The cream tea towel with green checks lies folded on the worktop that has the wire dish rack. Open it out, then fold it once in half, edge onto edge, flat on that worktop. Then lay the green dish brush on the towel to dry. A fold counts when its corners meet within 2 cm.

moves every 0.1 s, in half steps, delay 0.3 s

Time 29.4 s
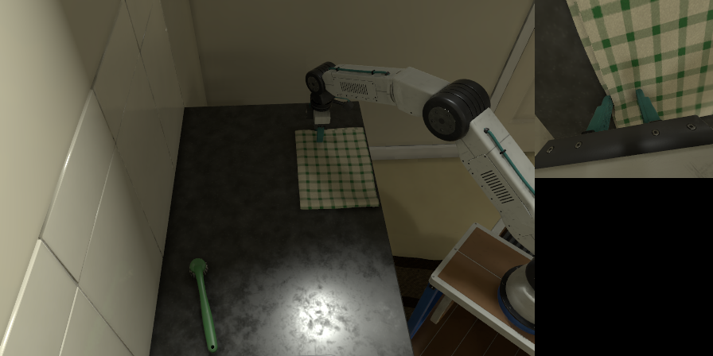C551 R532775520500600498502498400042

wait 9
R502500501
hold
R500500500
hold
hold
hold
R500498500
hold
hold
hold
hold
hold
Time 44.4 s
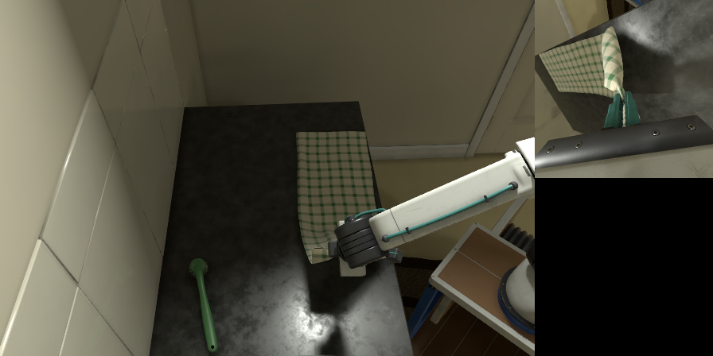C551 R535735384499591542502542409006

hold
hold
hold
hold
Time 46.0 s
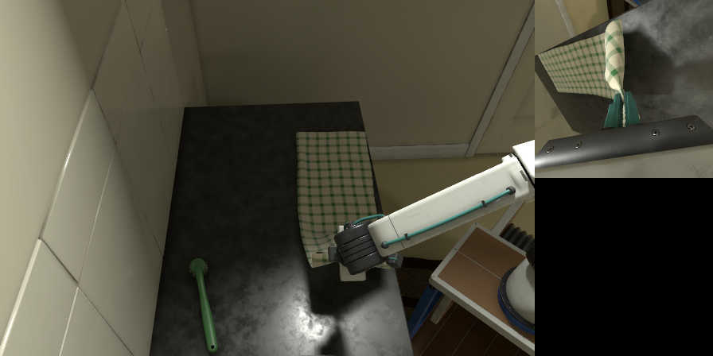C551 R535736384500591543502543410006

hold
hold
R502506497502500501500
R502514492
R501520487503500499500
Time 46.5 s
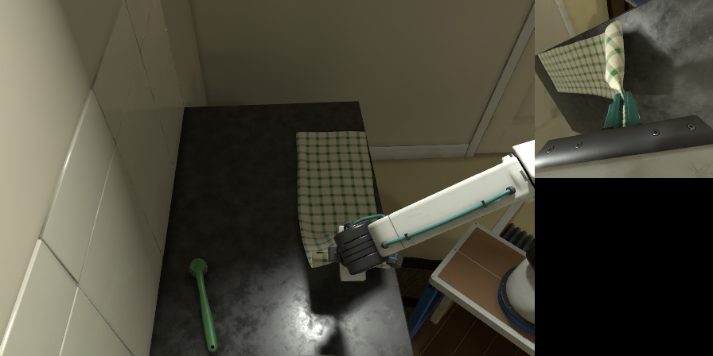C551 R535736384500591543502543410006

R500526481504498500500
R501536475504498500500
R502544473504500500500
R504544474506500501500
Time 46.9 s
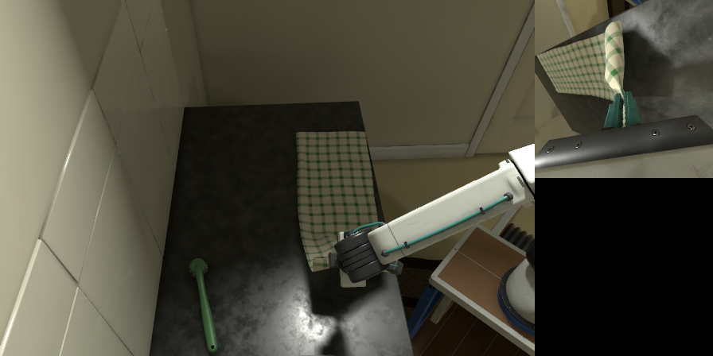C551 R535740381499589545502545411006

R504542474506500501500
R503544476504500500500
R502546480504500500500
R502546480504500500500
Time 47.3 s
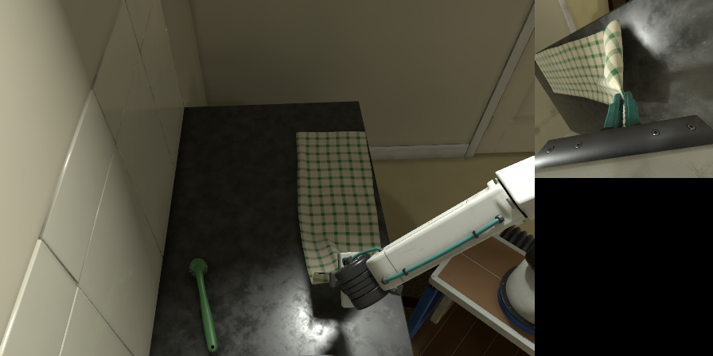C551 R536750375499587548502548413006

R502546480504500500500
R501548482504500500500
R499548486506500501500
R499542490506500501500
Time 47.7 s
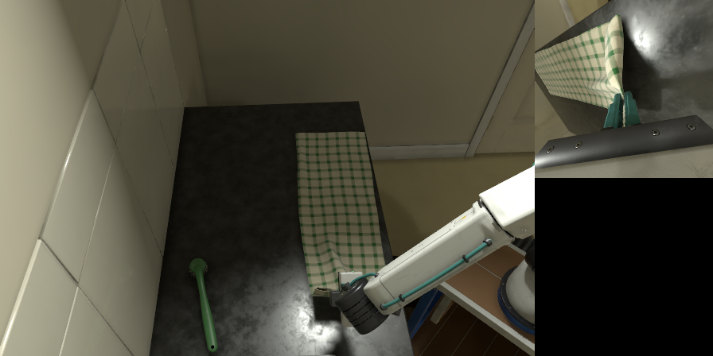C551 R536760371499586552502552414006

R499534490504500500500
R500524493503500499500
R500516496
hold
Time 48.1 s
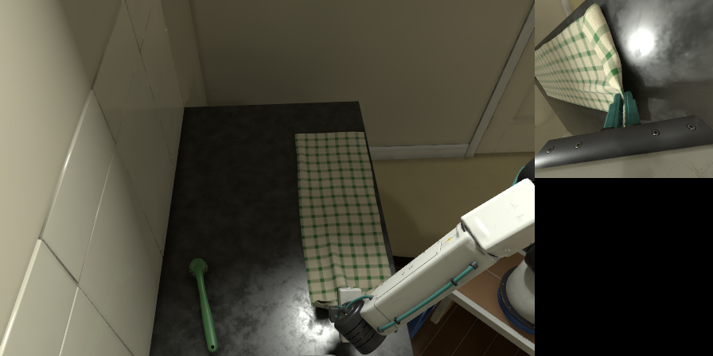C551 R536770368498583555502555417006

R500502500
hold
hold
R500498500502500501520
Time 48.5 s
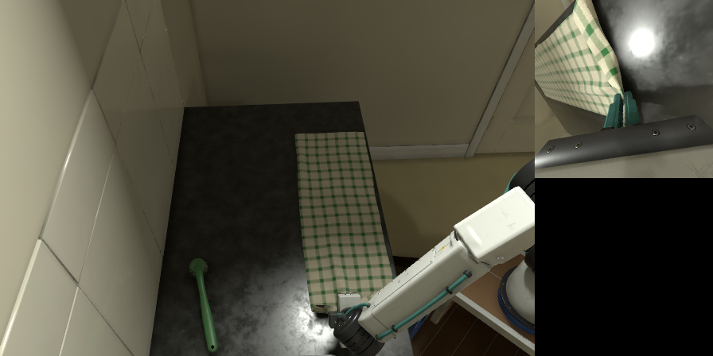C551 R536772368498583555502555417006

R501496498
hold
hold
hold
hold
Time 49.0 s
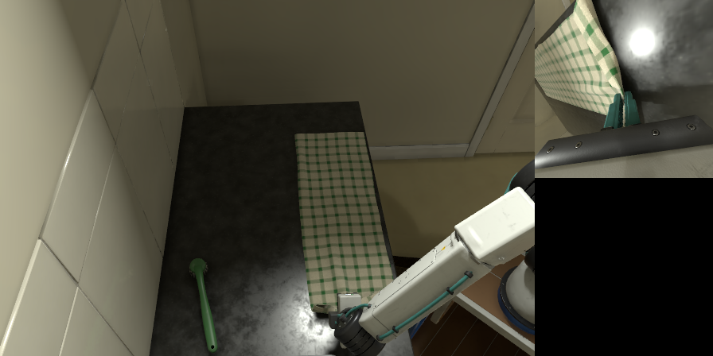C551 R536772367498583556502556417014

hold
R500496496498500499500
R501494491497500498500
R500488484496500500500
R500482477494500499500
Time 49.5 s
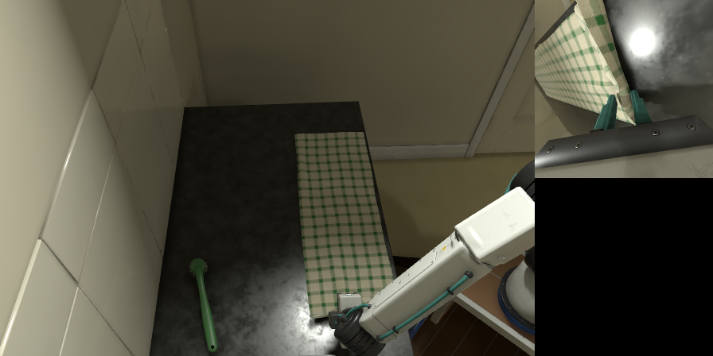C551 R536772367498583556502556417026

R504476474491500499500
R508476475487500499500
R512476477482500499500
R511476481477500500500
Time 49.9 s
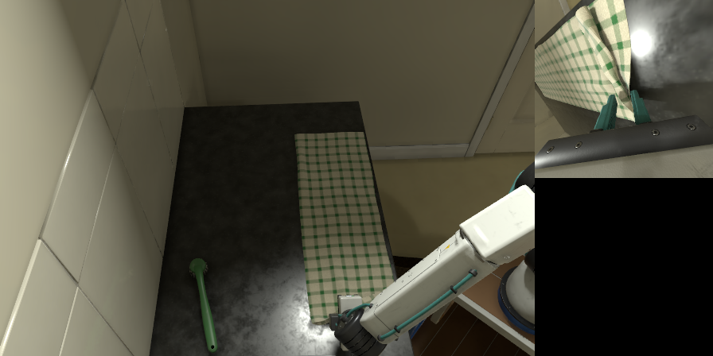C551 R536768363499585552502552415026

R514474485473500498500
R514472488473500498500
R512476491477500500500
R511480490481500500500
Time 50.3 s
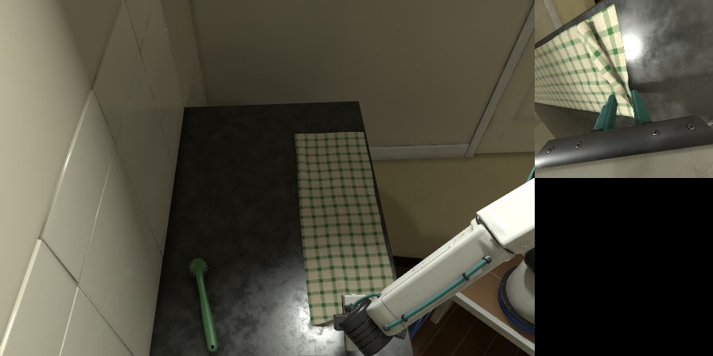C551 R539763358499592539502539408026

R507484492487500499500
R505490496491500499500
R502494497
R501498498
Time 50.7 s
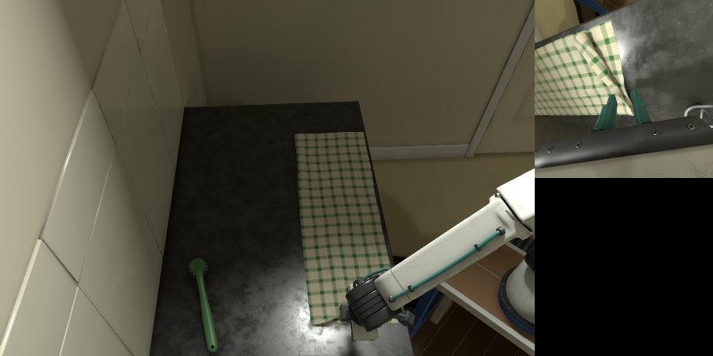C551 R541758356499597524503524403026

hold
hold
R506500506498498499532
R514502511497496498500
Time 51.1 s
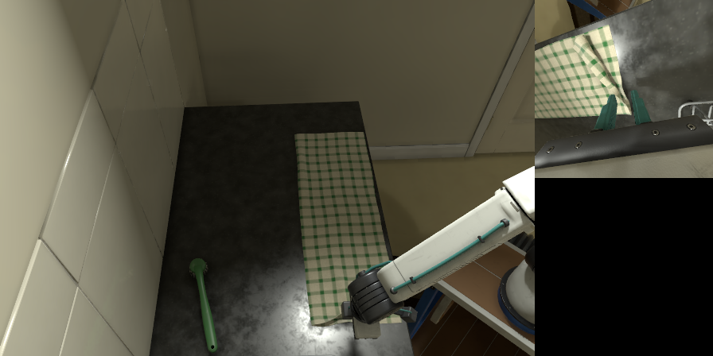C551 R542757355500598521503521402026

R524502519494492499500
R530502525493488500500
R535504530491484499500
R541510533490482497500
R540512535489482498500
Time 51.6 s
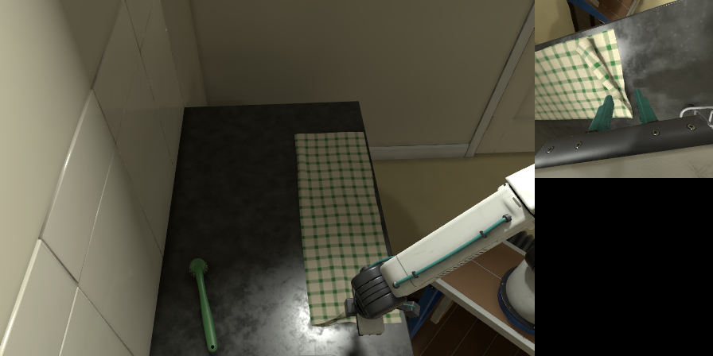C551 R545757359500598518508518402058

R538514534489482498500
R535514530490482497500
R532514528492482498500
R530518527492484498500
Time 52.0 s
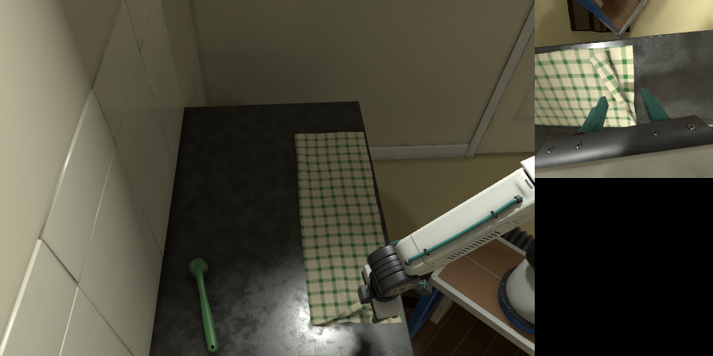C551 R555760367499600509523509403058

R529522526492486498500
R523526523494490499500
R518526520496492500500
R512522514498494499500
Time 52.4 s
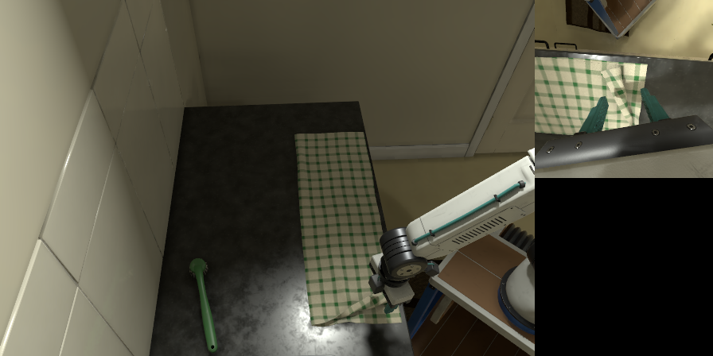C551 R561764372500600503534503406058

R508514510
R504508505500498500500
R502502501
hold
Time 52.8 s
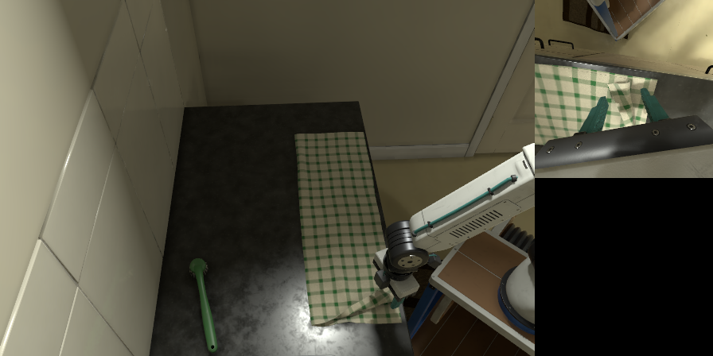C551 R564769376500600500539500408058

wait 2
R500502500
R501504503
R501506503
R501510503
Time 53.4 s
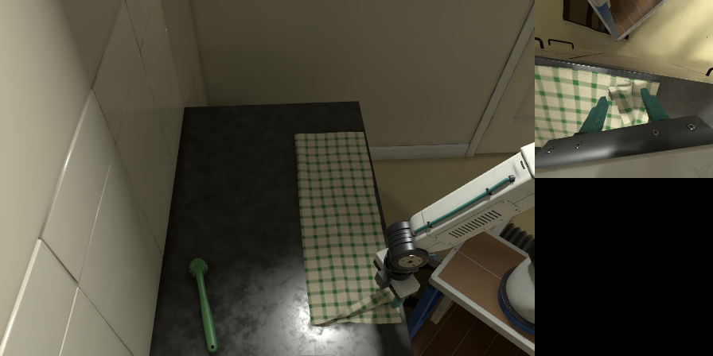C551 R565769376500600500540500408058

R501512503
R501510503
R502510501
R502510501
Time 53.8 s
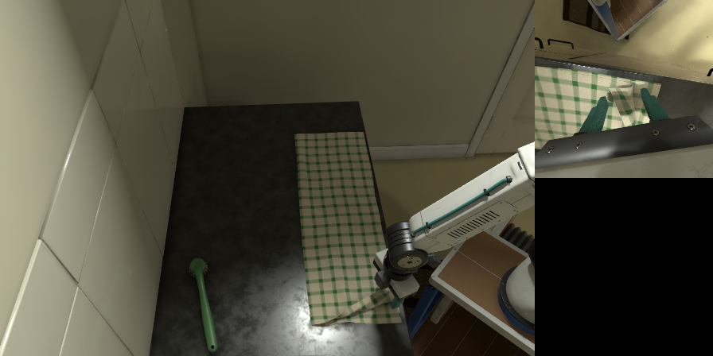C551 R565771377500600500540500408058

R503510502
R502508501
R500504500
hold
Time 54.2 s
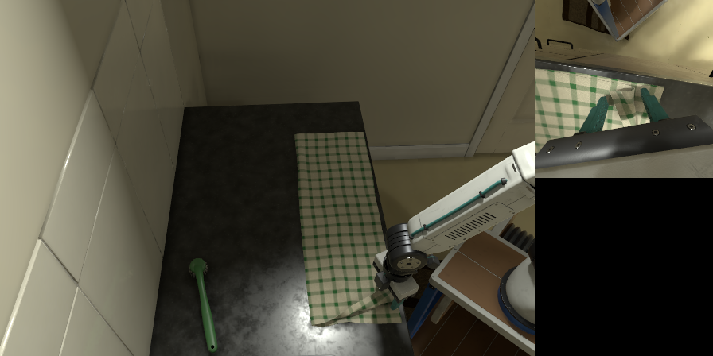C551 R565773377500600500540500408058

hold
R500500500500500500497
hold
hold
R500500500500500500497
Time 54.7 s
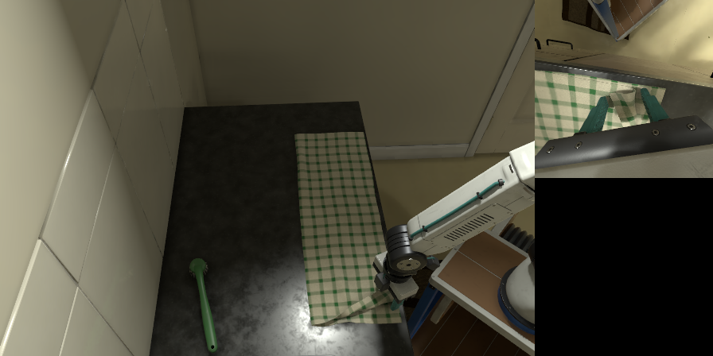C551 R565774377500600500540500408058

hold
R500500500500500500497
hold
R500500500500500500497
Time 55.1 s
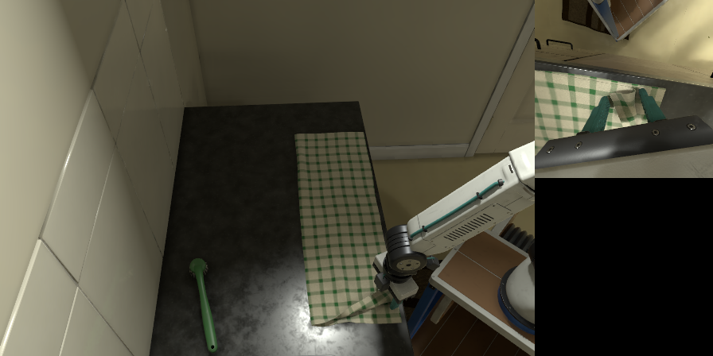C551 R565774377500600500540500408052

hold
R500500500500500500497
hold
R500498500500500500497
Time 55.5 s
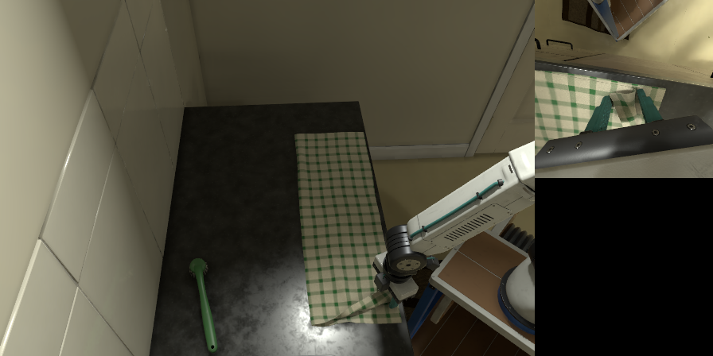C551 R565774377500600500540500408046

hold
R502500501500500500497
hold
R500500500500500500497
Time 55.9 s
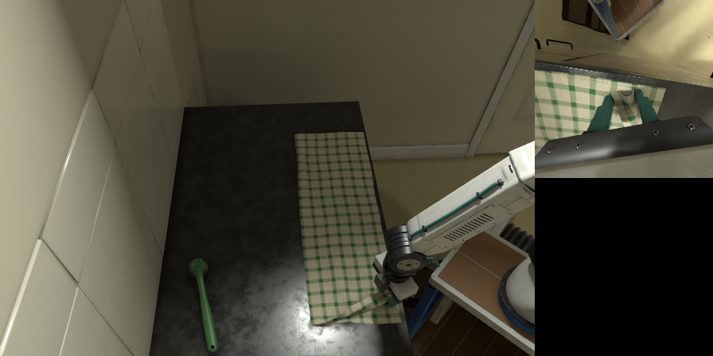C551 R565774377500600500540500408037

hold
R500500500500500500497
hold
R500500500500500500497
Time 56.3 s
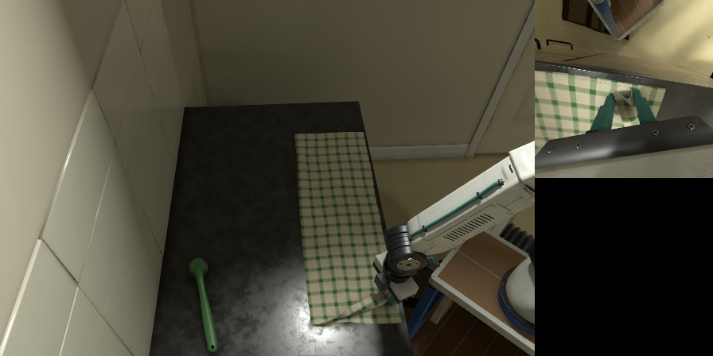C551 R565774377500600500540500408034

hold
R500500500500500500497
hold
hold
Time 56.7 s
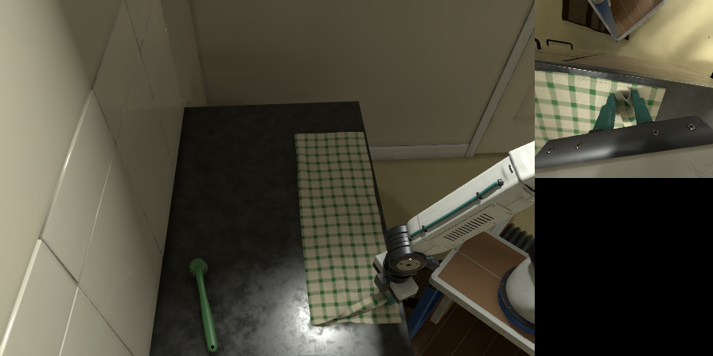C551 R565774377500600500540500408028

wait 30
R500500500500500500492
hold
hold
hold
R500498500500500500492
hold
R500500500500500500497
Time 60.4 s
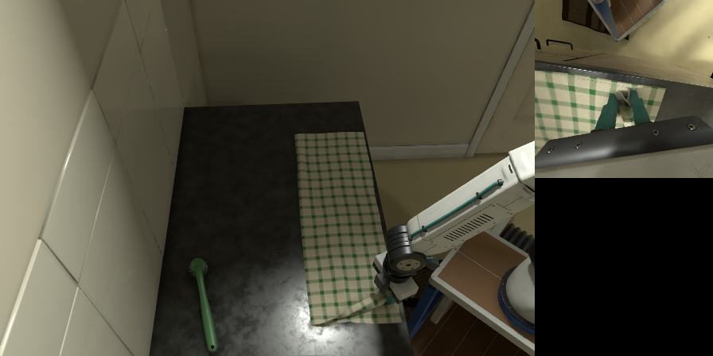C551 R565774377500600500540500408017

hold
R500500500500500500497
hold
hold
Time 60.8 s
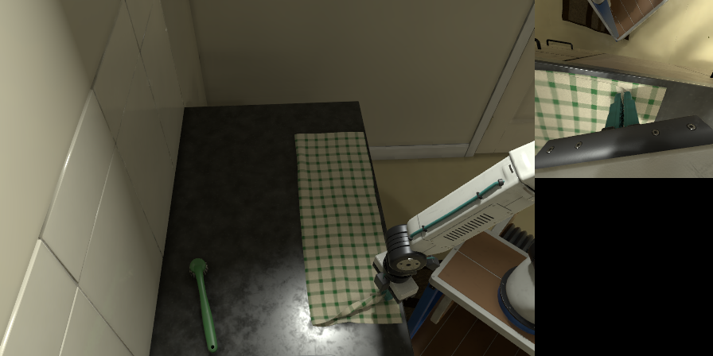C551 R565774377500600500540500408003

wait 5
R500490500
R501478498500496500500
R499464497502492501500
R497452498502490501500
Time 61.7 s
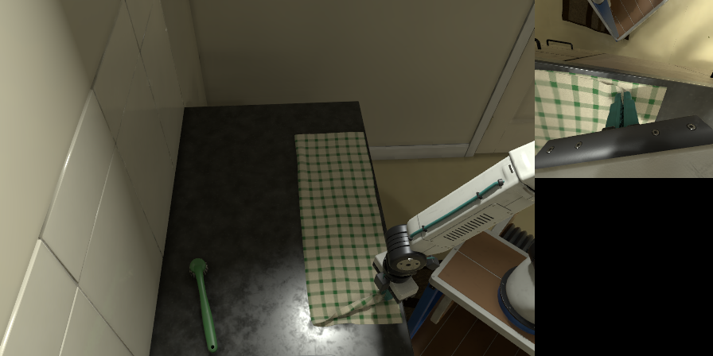C551 R565773377500600500540500408003

R491438495500480500500
R485430494499470497500
R477430496501466498500
R470434499500464500500
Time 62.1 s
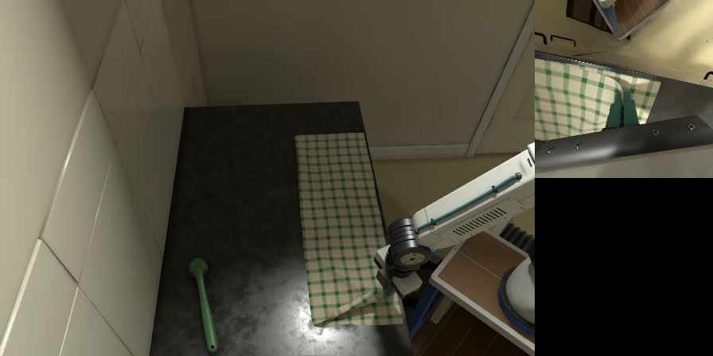C551 R564761376500600500551500414003

R467438497500464500500
R462442494500466500500
R458448496500466500500
R454450498500466500500
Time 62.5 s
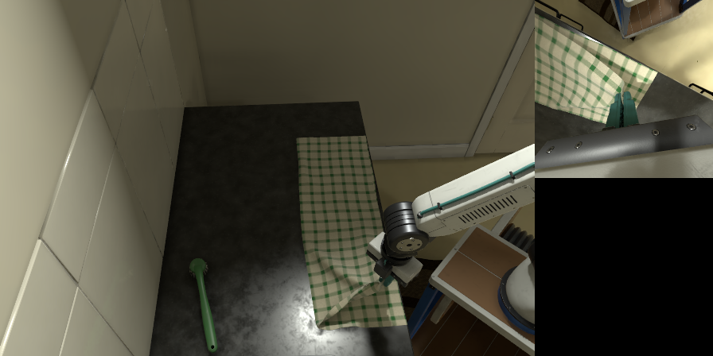C551 R558748376500600501570500429003

R451452496500466500500
R446456493500464500500
R439460496500464500500
R436464499500466500500
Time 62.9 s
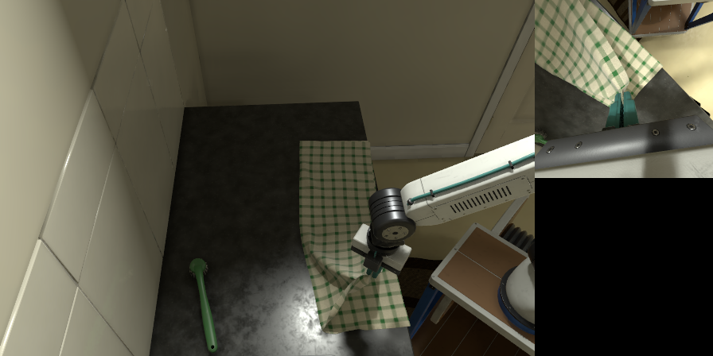C551 R548736375500600501586500449003

R436470499500466500500
R437476497500466500500
R438480498500464500500
R437484500500464500500
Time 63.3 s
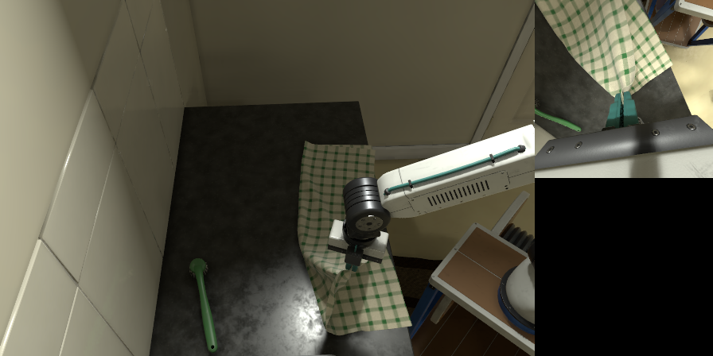C551 R534728374500600501597500474003

R434488498499466502500
R432490497499466502500
R432496497500466500500
R434506498500466500500
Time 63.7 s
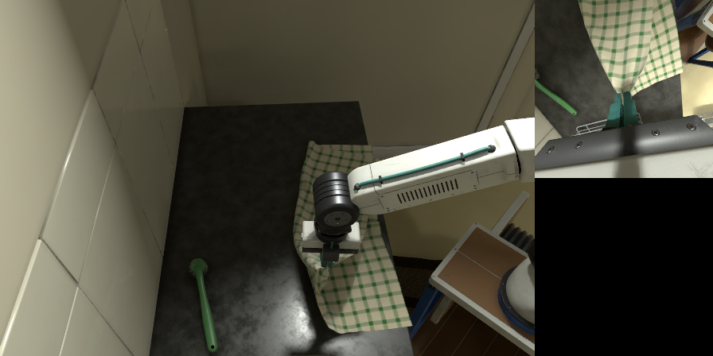C551 R520725374500600501600500501003

R436514499500464500500
R437518500500464500500
R440522499499466502500
R442524500499466502500
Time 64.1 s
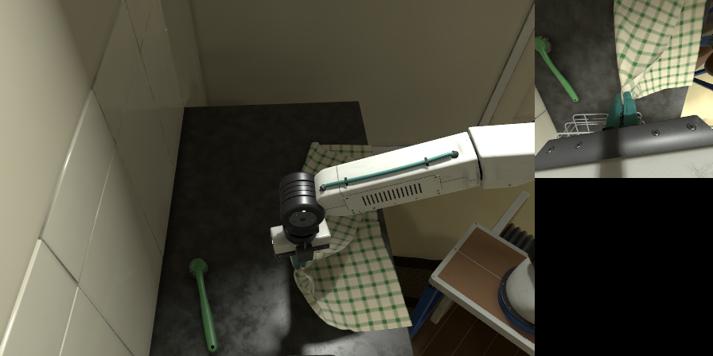C551 R505725374501600501596499528003

R442528503499466502500
R441532505500466500500
R443536501500466500500
R447540499500466500500
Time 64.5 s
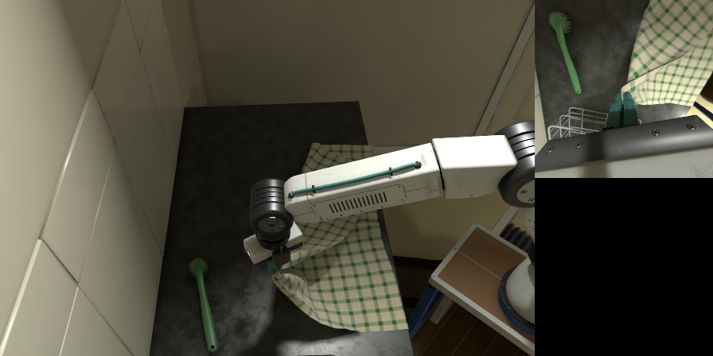C551 R492731374500600500585499552003

R451540496499464502500
R455542497499464502500
R459546499502466501500
R461550500502466501500
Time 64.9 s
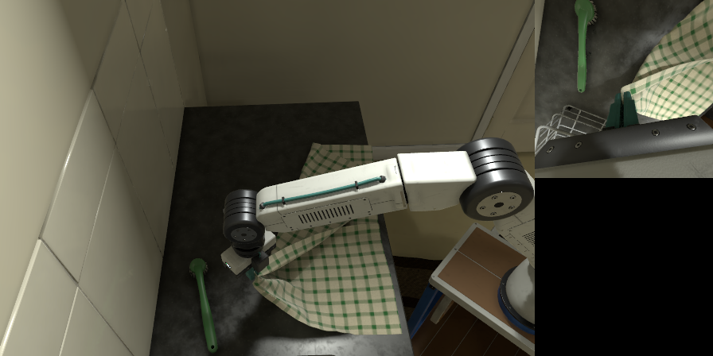C551 R480740374501600500568499573003

R463554499499466502500
R465558500499468502500
R472558500500472500500
R482552499500476500500
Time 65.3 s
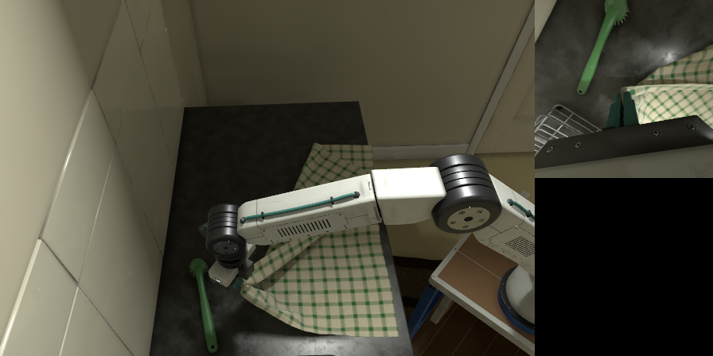C551 R471751374500600501546499589003

R488538497500484500500
R490526497500490500500
R494514499499494502500
hold
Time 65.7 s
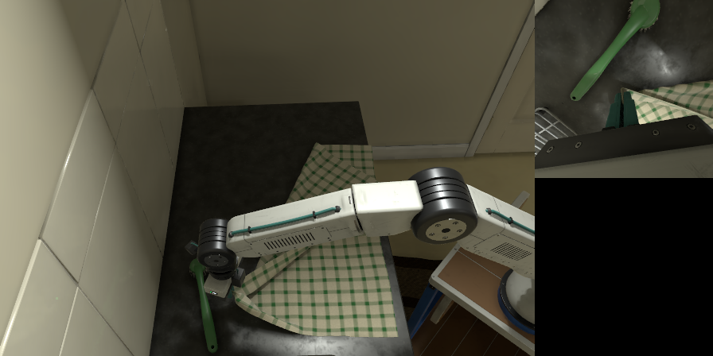C551 R466762373501600501529499596003

hold
hold
hold
hold
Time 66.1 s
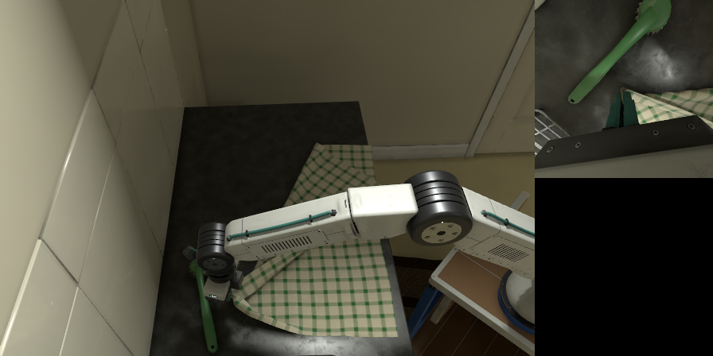C551 R465764373500600500528500596003

hold
R499502497
R499504495
R495510492
R493514491
R493522489
R492526486500498500500
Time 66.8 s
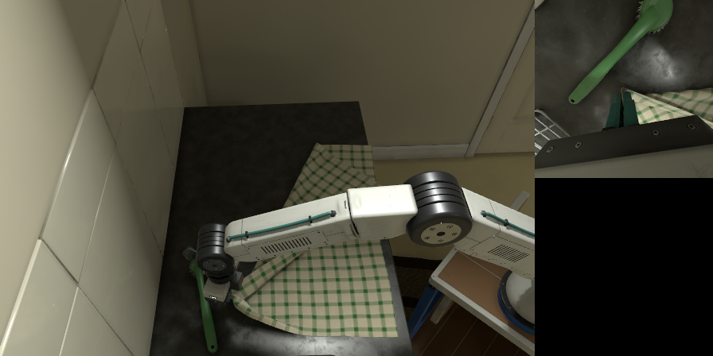C551 R465764373500600500528500596003

R494524487
R496518491500500500500
R500516493
R501512494
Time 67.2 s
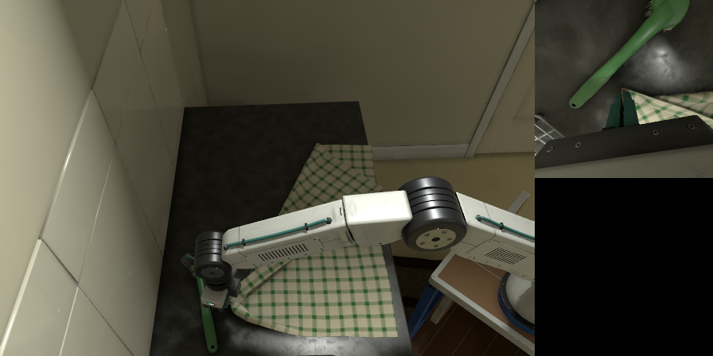C551 R463770370500600500527500596003

hold
R500502500
hold
hold
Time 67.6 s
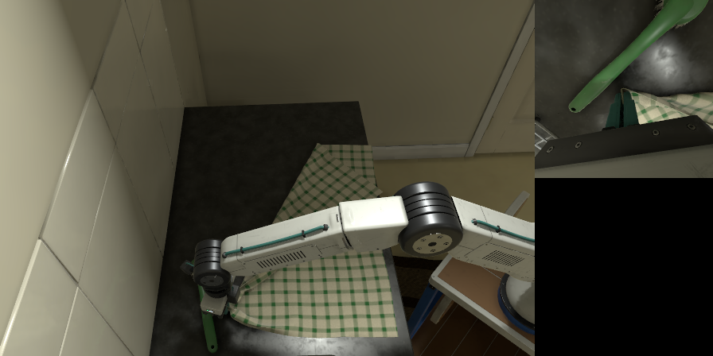C551 R463772368500600500527500596003

R502498501500500500523
hold
R500500500
hold
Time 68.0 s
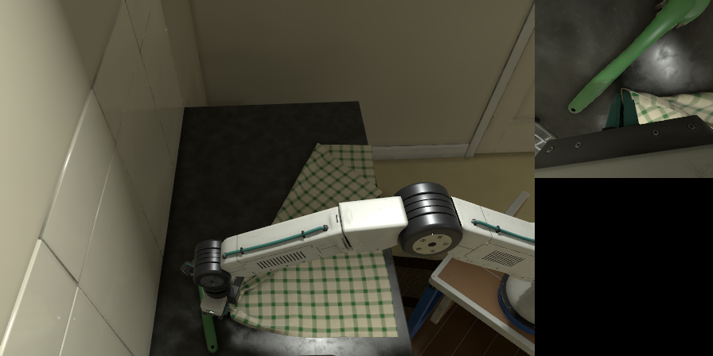C551 R463772369500600500527500596003

hold
hold
hold
R500496500
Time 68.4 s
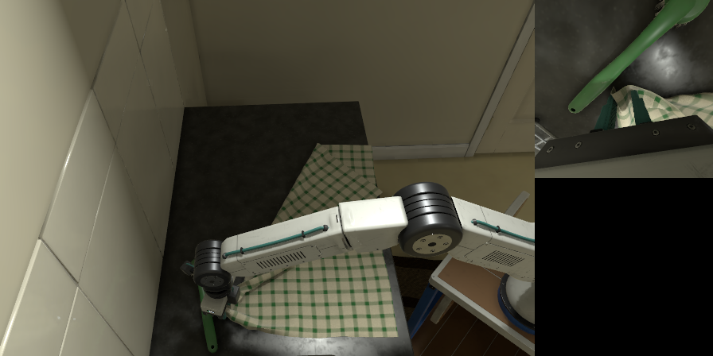C551 R463772368500600500527500596026

R500492500
R500488500
R501484498
R501488498
R500496500
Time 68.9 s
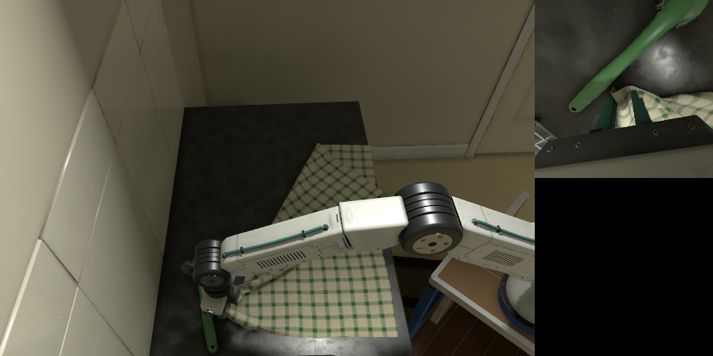C551 R463771368500600500527500596026

hold
hold
R500498500
R500488500500502500500
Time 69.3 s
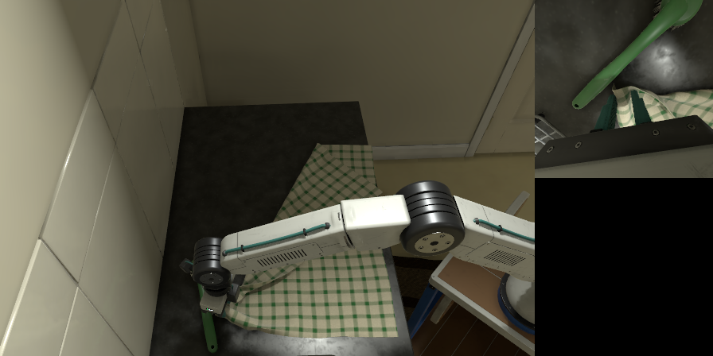C551 R463769368500600500527500596026

R500476500500504500500
R501460498500508500500
R503448495500512500500
R508444495500518500500
R511450497500524500500
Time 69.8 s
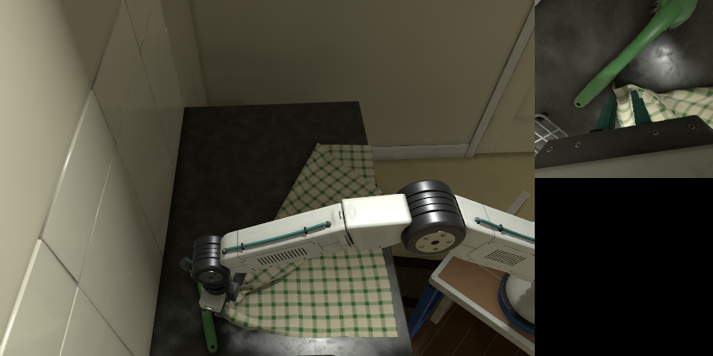C551 R463766368500600500529500596026

R520456505500528500500
R530462513500530500500
R540466524500532500500
R548470533500532500500
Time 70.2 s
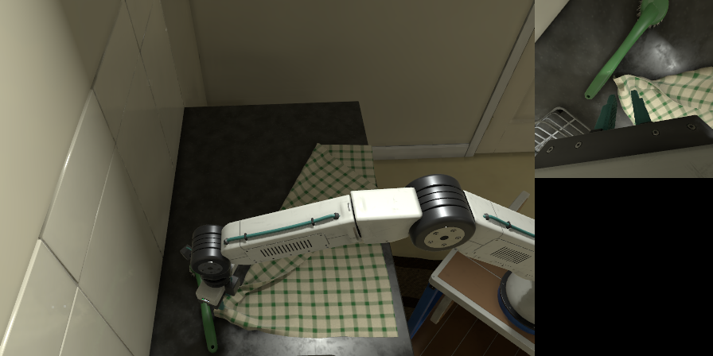C551 R465754368500600500544500590026

R558474544500532500500
R565482548500532500500
R563486547501528498500
R554490542499522497500
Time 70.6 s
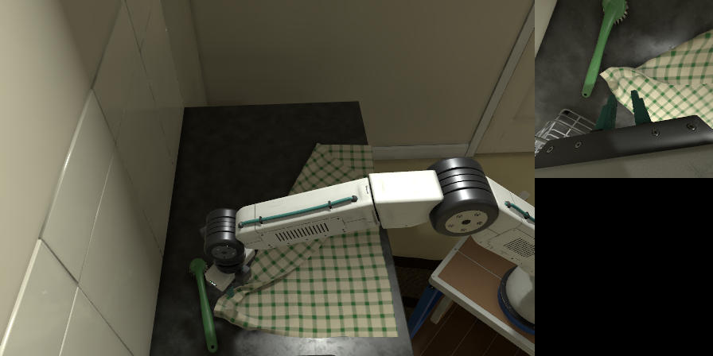C551 R475747374500600500564500577026

R542494532500516500500
R530496520500512500500
R514500508
hold
